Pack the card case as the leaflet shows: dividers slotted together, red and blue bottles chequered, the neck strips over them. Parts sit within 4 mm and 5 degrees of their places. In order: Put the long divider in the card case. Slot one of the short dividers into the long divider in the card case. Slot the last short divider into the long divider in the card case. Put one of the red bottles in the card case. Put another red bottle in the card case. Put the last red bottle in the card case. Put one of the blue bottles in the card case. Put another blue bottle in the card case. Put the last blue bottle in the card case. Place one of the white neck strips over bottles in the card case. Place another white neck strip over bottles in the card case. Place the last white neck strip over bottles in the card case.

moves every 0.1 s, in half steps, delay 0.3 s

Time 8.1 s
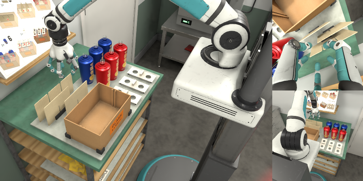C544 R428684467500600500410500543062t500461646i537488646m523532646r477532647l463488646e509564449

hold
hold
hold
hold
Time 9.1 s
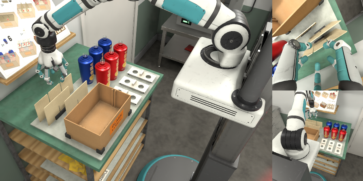C544 R421687462500600500411500546062t500461646i537488646m523532646r477532647l463488646e507569447

R496508505t500502501i498501501m499498501r502497500l502501501
R490522507t500504501i496502501m498497501r503496500l504502501
R487536506t500504500i496502500m497496500r503496500l504502500
R486544507t500506500i494502500m497495500r503496500l506502500
R490548507t500506500i494502500m497495500r503496500l506502500
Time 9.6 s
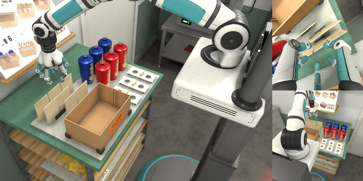C544 R421688463500600500411500546060t500462647i536488647m522531647r478530647l464488647e506573448

R496550505t500505500i495502500m497495500r503496500l505502500
R501546502t500505500i494502500m496495500r503495500l506502500
R503540501t500505500i494502500m496495500r503495500l506502500
R503528501t500505500i494502500m496495500r503495500l506502500
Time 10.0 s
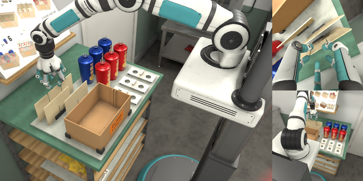C544 R417699464500600500411501546047t500469647i530490647m519526647r481526647l470490647e503584448

R503516501t500505500i494502500m496495500r504496500l506502500
R503506501t500505500i494502500m496495500r504496500l506502500
Rt500505500i494502500m496495500r504495500l506502500
Rt500505499i494502499m496495499r503495499l506502499
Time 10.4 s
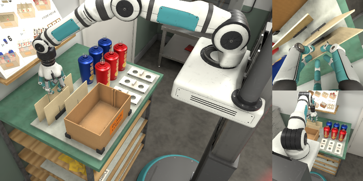C544 R417707464500600500411500546034t500475647i524493647m515520647r485520647l477493647e502589449

Rt500505499i494502499m496495499r504495499l506502499
Rt500505500i494502500m497495500r503495500l506502500
Ri495501500m497496500r503496500l505501500
Rt500504501i494502500m500500499r503496500l506502500
